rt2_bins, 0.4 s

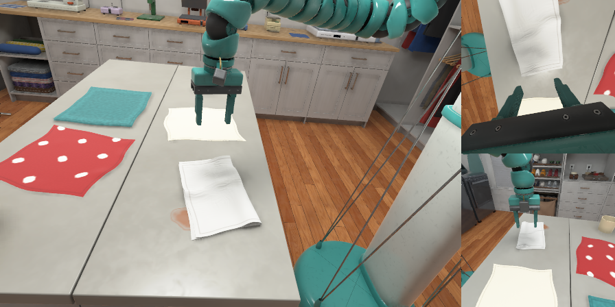R 697 82 1014, 2 1 -100, 96 27 2, 63. Camera 701 700 1317, -8 -84 -54, -99 3 10

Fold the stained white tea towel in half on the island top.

1 128 128 128 128 128 128 108
